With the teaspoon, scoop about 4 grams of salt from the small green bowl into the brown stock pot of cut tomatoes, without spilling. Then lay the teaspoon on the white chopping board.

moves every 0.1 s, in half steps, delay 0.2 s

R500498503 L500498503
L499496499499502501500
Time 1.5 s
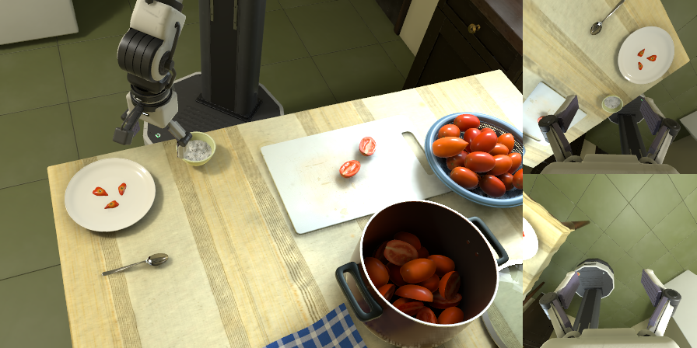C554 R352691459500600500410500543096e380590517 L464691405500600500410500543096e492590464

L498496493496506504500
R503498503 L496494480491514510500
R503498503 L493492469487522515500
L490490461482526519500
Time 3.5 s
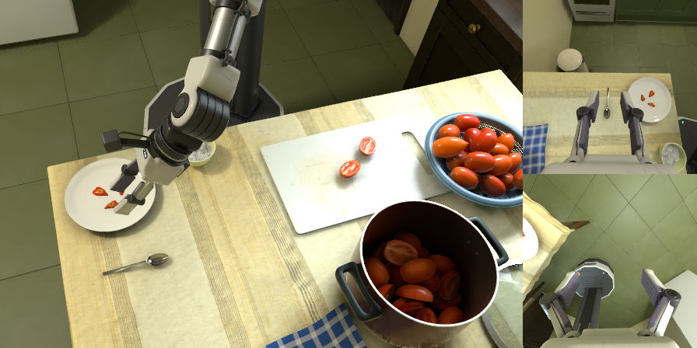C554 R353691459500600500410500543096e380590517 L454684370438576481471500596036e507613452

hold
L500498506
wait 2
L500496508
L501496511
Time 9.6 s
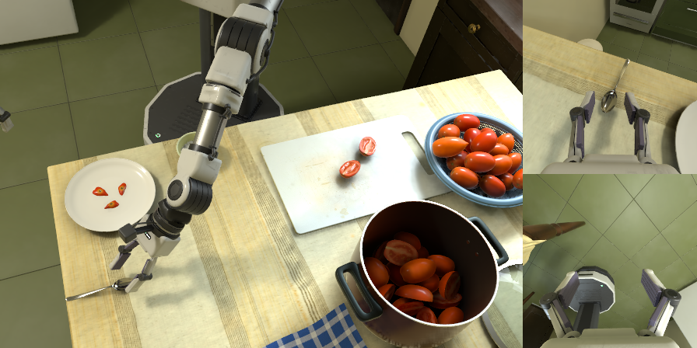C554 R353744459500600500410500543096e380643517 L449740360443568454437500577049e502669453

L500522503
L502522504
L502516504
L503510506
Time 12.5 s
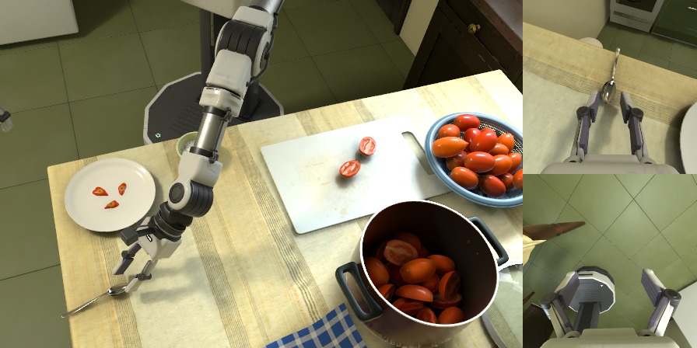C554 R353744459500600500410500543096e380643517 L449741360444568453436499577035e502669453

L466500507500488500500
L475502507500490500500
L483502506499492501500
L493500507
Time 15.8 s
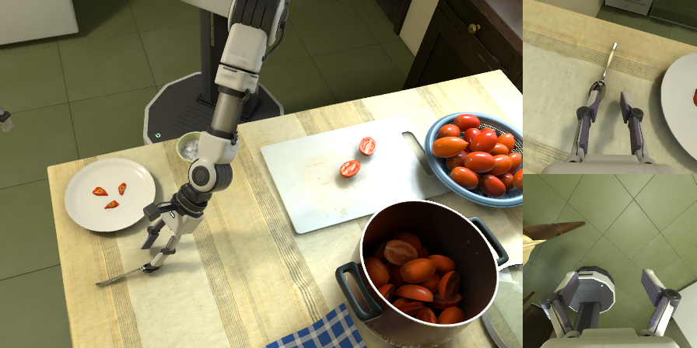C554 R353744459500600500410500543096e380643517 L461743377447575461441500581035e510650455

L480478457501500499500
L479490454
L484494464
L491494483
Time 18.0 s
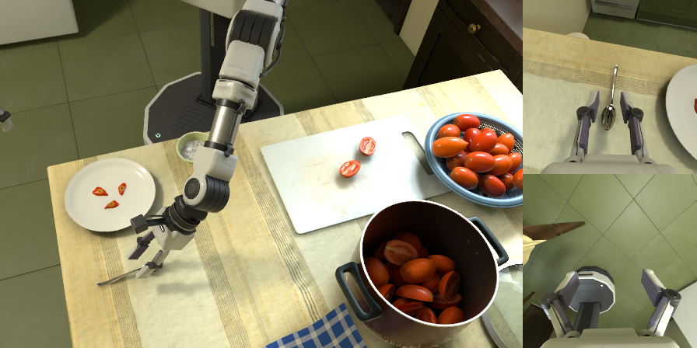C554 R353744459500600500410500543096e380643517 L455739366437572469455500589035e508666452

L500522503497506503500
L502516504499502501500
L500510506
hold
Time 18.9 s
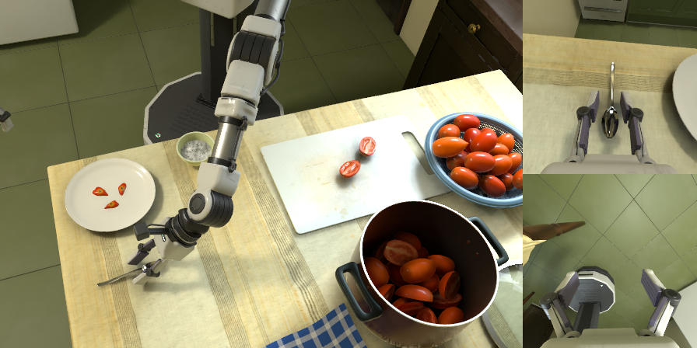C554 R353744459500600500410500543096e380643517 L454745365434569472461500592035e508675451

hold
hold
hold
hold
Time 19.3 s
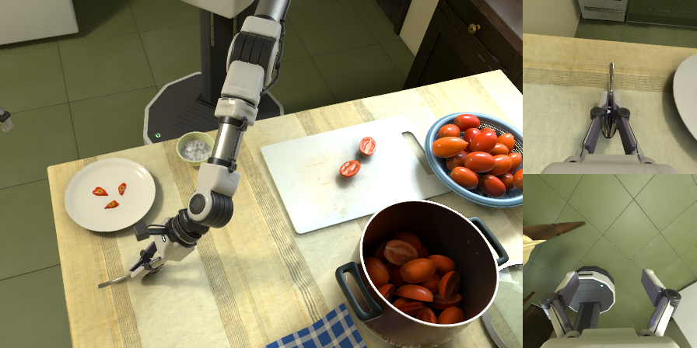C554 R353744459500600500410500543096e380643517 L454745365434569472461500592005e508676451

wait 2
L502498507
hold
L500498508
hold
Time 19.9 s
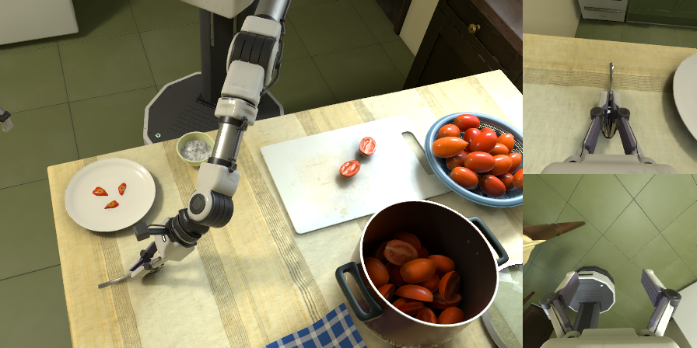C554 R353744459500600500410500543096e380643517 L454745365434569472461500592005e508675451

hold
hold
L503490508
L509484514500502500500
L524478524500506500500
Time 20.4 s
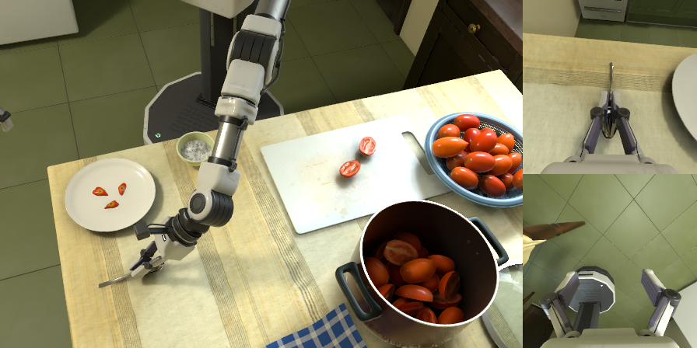C554 R353744459500600500410500543096e380643517 L454745366434569472461500592005e508674451

L539478541500510500500
L558482558500514500500
L571490573500518500500
L579496580501520499500
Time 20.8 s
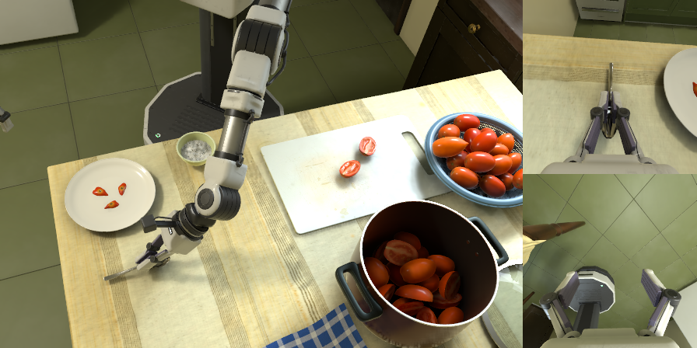C554 R353744459500600500410500543096e380643517 L459741371433569474465501594005e514661451

L580498581501520499500
L579498580501522499500
L579498580503522500500
L576500577503520500500
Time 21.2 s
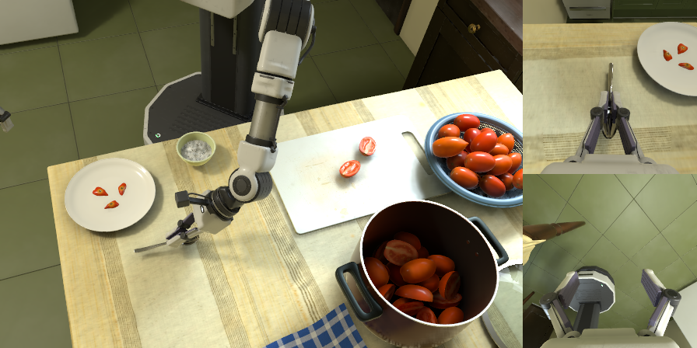C554 R353744459500600500410500543096e380643517 L475741385430569482476501597005e528649453

L568504570501518499500
L552510553501516499500
L536516535501512499500
L519516520
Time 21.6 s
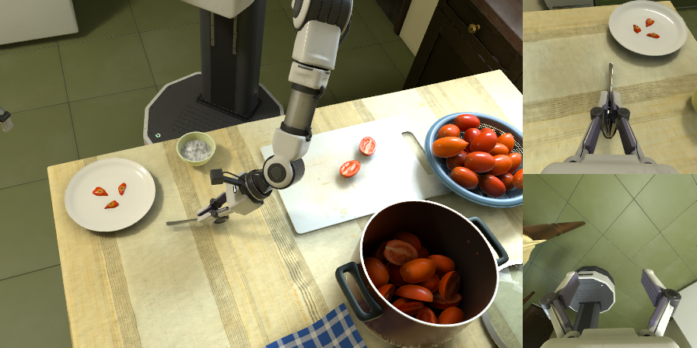C554 R353744459500600500410500543096e380643517 L489742399428569491488501599005e543645455

L508512510
hold
hold
hold
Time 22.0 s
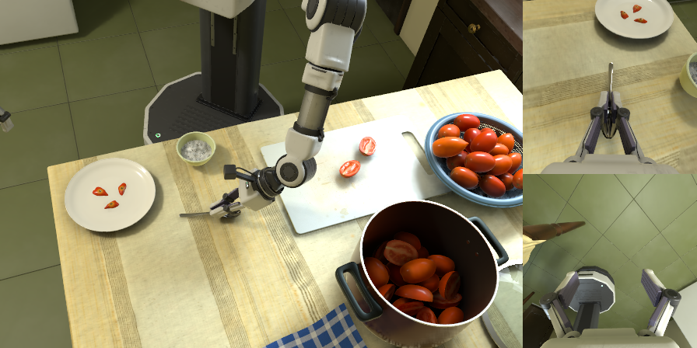C554 R353744459500600500410500543096e380643517 L493745402428570495492500600005e545646455

hold
L499498501
L497498500
hold
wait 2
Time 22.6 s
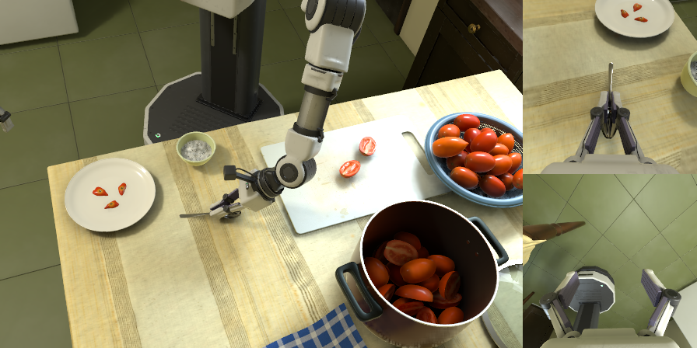C554 R353744459500600500410500543096e380643517 L493745402428570495492500600005e545646455

L499498501499500501526
hold
hold
hold
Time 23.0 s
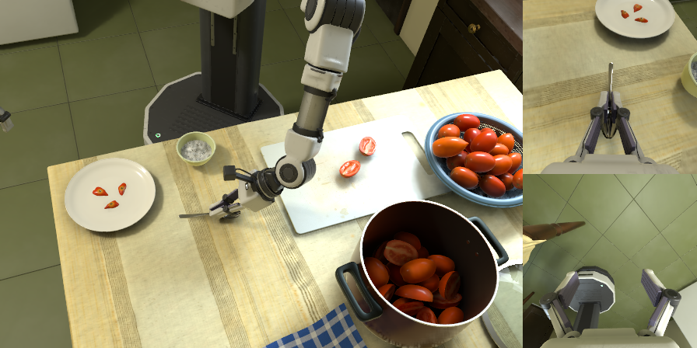C554 R353744459500600500410500543096e380643517 L492745402428569494492500600017e545647455

hold
hold
L500496503500500497500
L499496501500500492500
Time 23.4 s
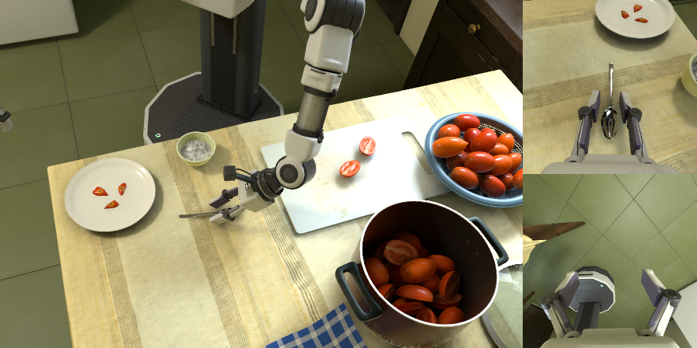C554 R353744459500600500410500543096e380643517 L492745402428569494492500600032e545647455

L496496502502500483500
L492496503503500476500
L492496503503500467500
L492494503502500462500
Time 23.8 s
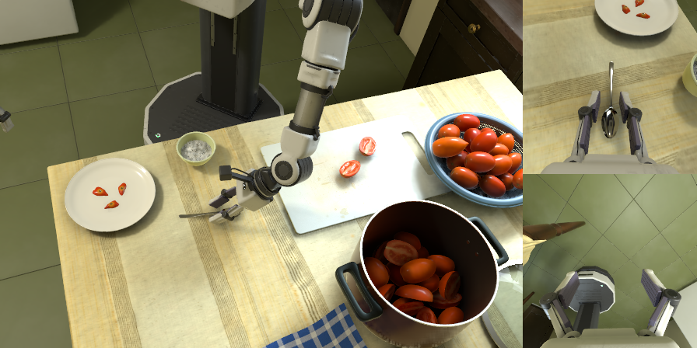C554 R353744459500600500410500543096e380643517 L492745402435576495492500600032e542644456

L490492502504500460500
L490494502504500460500
L492494500504500460500
L492494500502500459500
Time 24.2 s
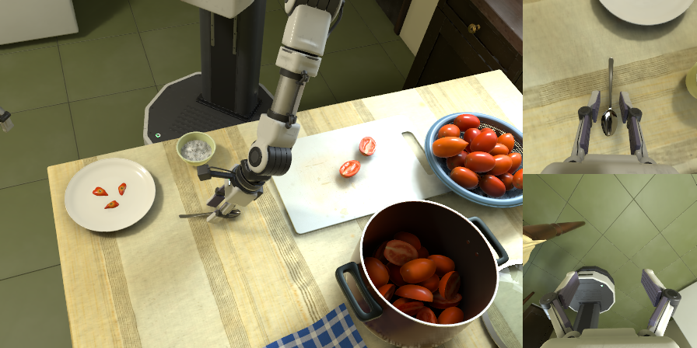C554 R353744459500600500410500543096e380643517 L490744402457590497492500600032e531639457

L490494502502500459500
L490496502502500459500
L492496503504500460500
L490496502504500460500
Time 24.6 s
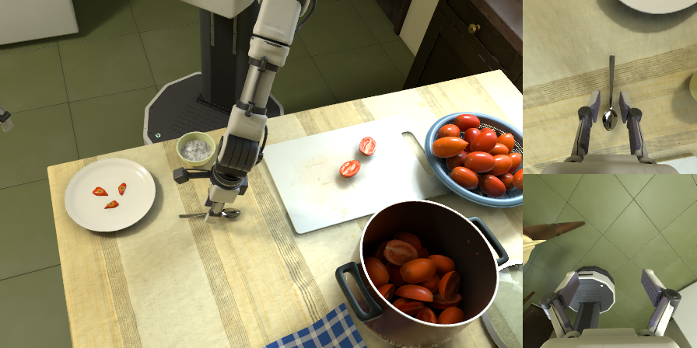C554 R353744459500600500410500543096e380643517 L489743402482598498492500600032e518637459

L490498502502500459500
L490496502502500459500
L492496503504500460500
L493496502504500460500
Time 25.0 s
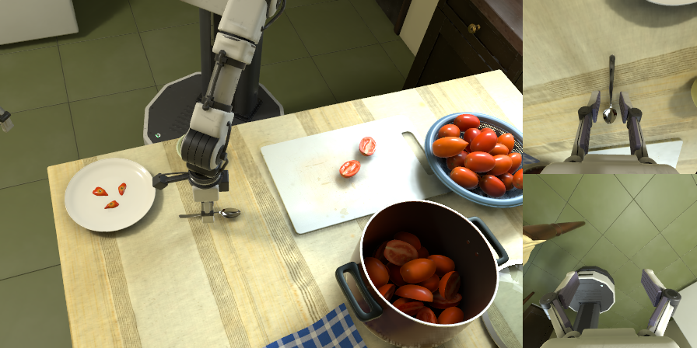C554 R353744459500600500410500543096e380643517 L487743401510600500492500600032e505640460

L493500502504500460500
L492498500502500459500
L490498502502500462500
L492496503504500463500
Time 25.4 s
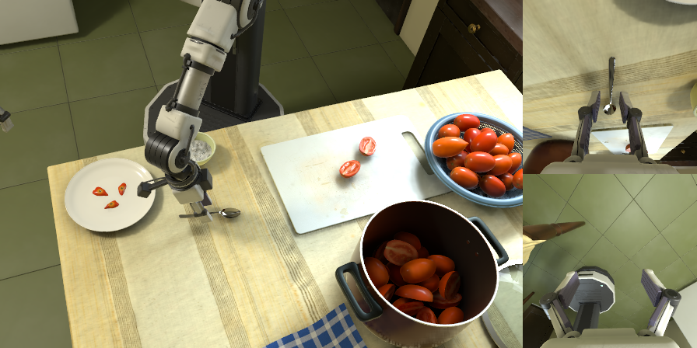C554 R353744459500600500410500543096e380643517 L485742401536593503492500600032e494649461

L494498503503500467500
L497498503502500477500
L499500504501500487500
L502498504
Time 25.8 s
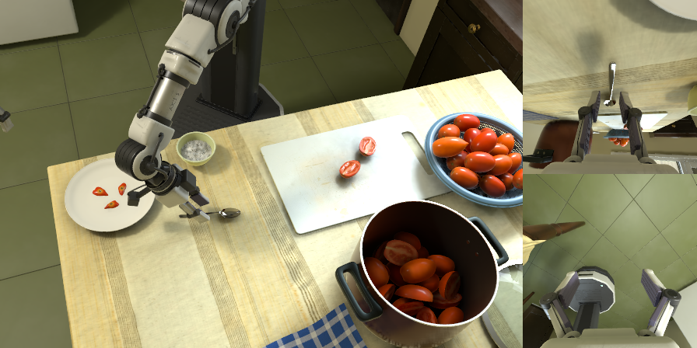C554 R352744459500600500410500543096e380643517 L483742401555583504492500600032e486660461

hold
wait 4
L504500501
hold
L503500503
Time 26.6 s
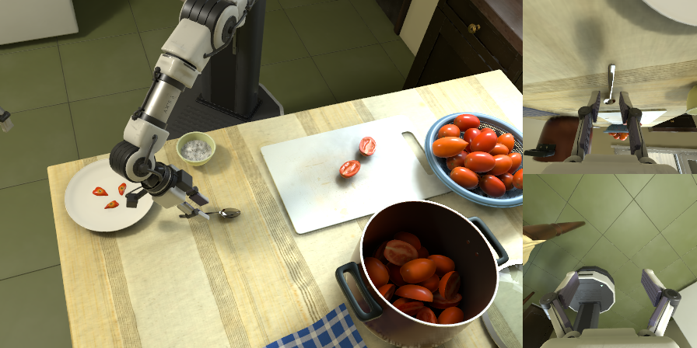C554 R352744459500600500410500543096e380643517 L483742401557582504492500600032e486661461

hold
L502498504
hold
L502500504
L500504503
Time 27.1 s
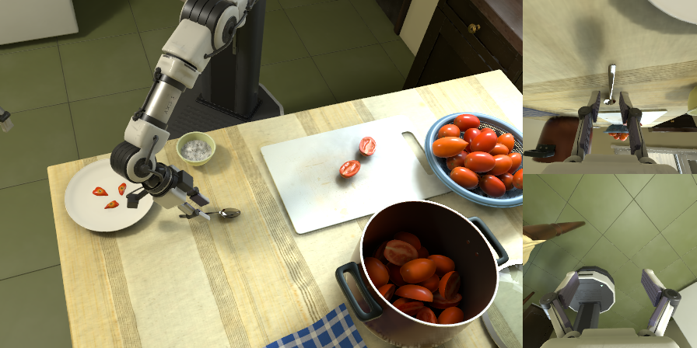C554 R353744459500600500410500543096e380643517 L484742401557582504492500600032e486661461

L499510504
L499514504
L500514506
L502510504
hold
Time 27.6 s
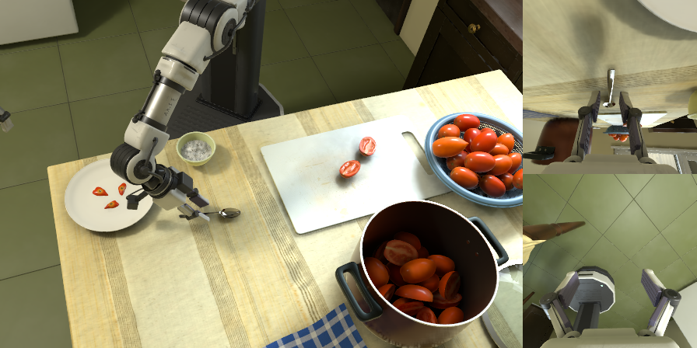C554 R352744459500600500410500543096e380643517 L483745401557582505492500600032e486663461

hold
L501500501500502500468
hold
hold
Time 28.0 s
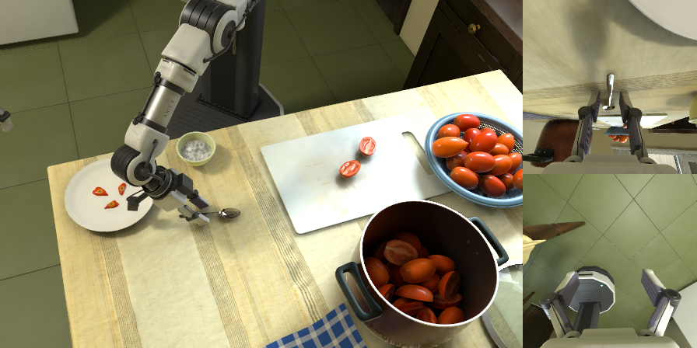C554 R353744459500600500410500543096e380643517 L483746402557582504492500600032e486664461

hold
hold
hold
hold
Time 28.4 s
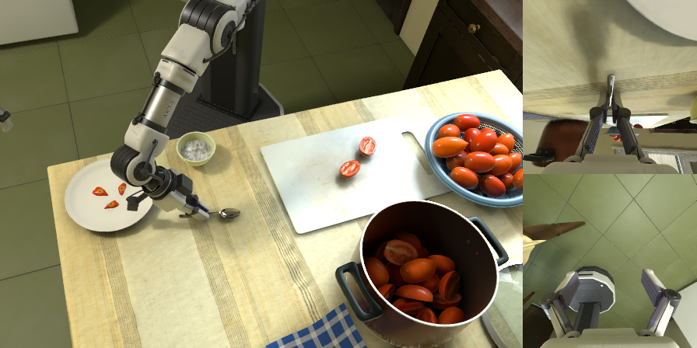C554 R352744459500600500410500543096e380643517 L483746401557582504493500600006e485664461

hold
L499490507499498501500
L496480513499496504500
L484462529498492509500
L472450545496486513500
L456442566495480520500
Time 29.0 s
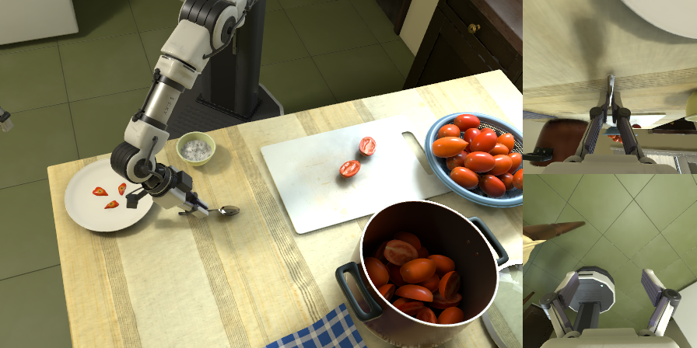C554 R353744459500600500410500543096e380643517 L482743404555584505490501600006e485658462

L448440580494474524500
L443440586494472527500
L443440586494472530500
L444444582496474529500
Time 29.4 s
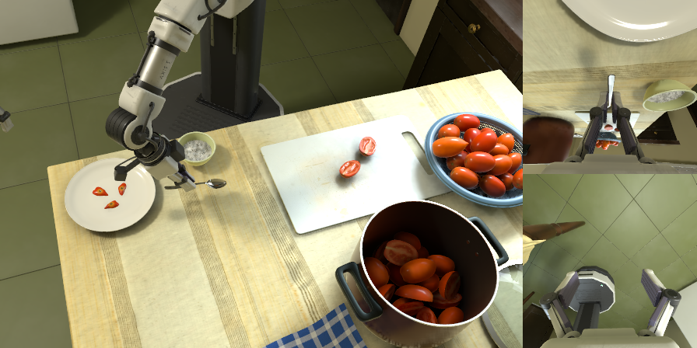C554 R352744459500600500410500543096e380643517 L473732418541591507475503597006e483638471

L450448576496474526500
L462460560498480520500
L475472539499486516500
L487486520
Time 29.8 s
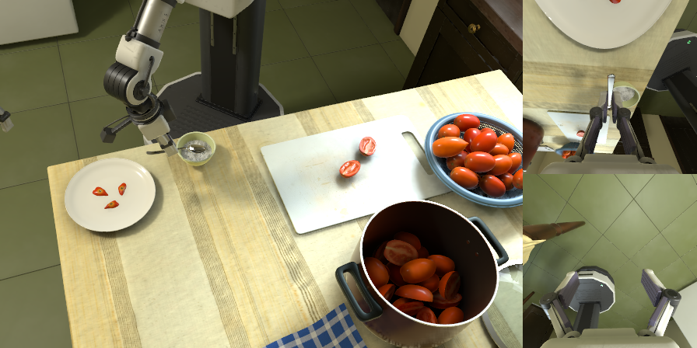C554 R352744459500600500410500543096e380643517 L463723432524597509460502592006e481623484

hold
hold
hold
hold
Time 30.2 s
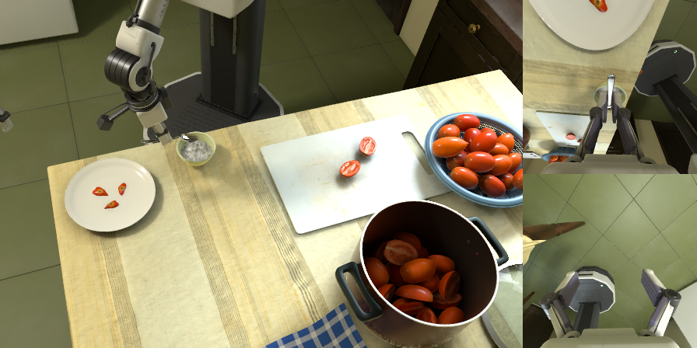C554 R352744459500600500410500543096e380643517 L461721435520597510457500590006e481621486

L503502503496500507500
L503506503492500515500
L506510505488498525500
L507514507484498532500
L507516507483500536500
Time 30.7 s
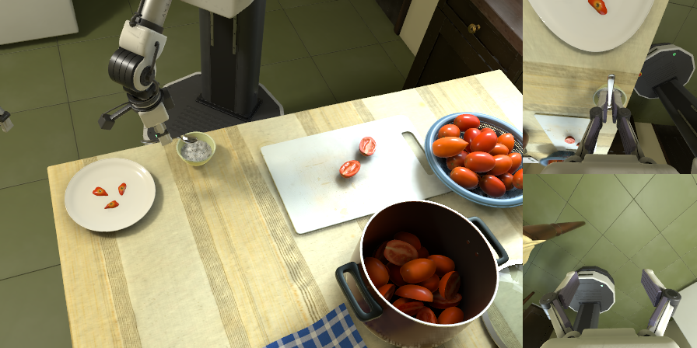C554 R352744459500600500410500543096e380643517 L461722435514599507457500590006e483618487

L507516507483500536500
L509516505487500529500
L510518507491498519500
L510518507
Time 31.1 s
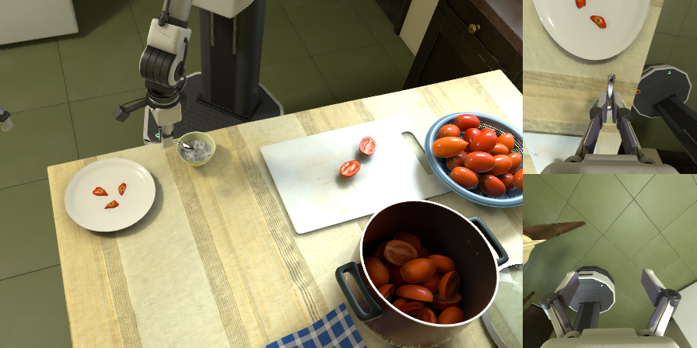C554 R352744459500600500410500543096e380643517 L462726436490599496457499590006e491613487

L512518508499500499500
L512518508504500493500
L512516508505500488500
L510514507508500483500
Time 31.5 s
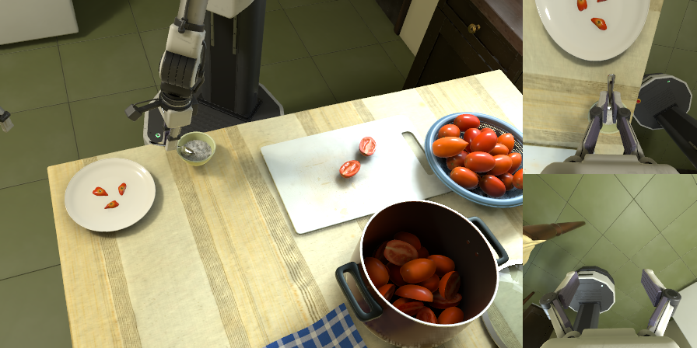C554 R352744459500600500410500543096e380643517 L465730437486599494456500590006e492614485

L510514507509500478500
L507512504512500475500
L503510503513500474500
L499508501513500471500
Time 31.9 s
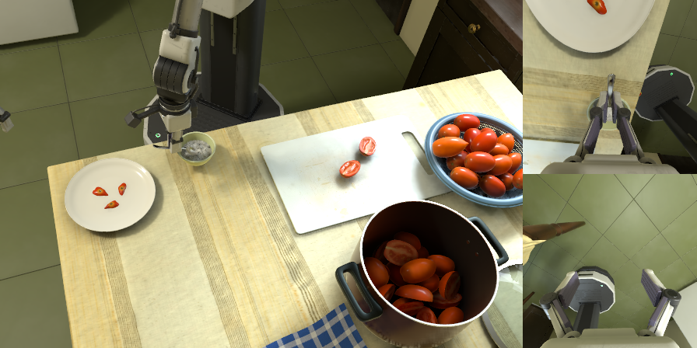C554 R353744459500600500410500543096e380643517 L466733438498600499456500590006e488618484

L497506500516500468500
L494504497517500467500
L493504496517500467500
L491506498514500467500
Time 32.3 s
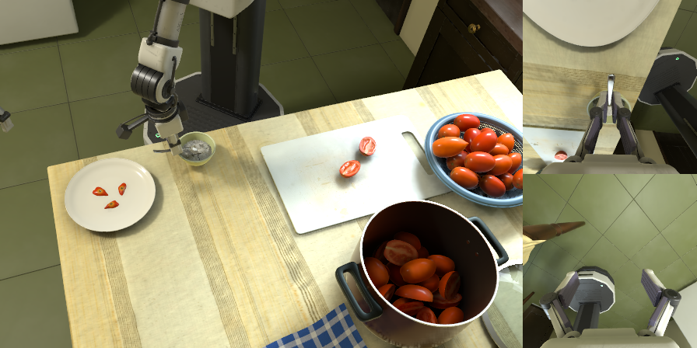C554 R352744459500600500410500543096e380643517 L466734438518598509456500590006e480626482

L491506498515500465500
L493502499515500465500
L494500497517500467500
L496502499517502467500
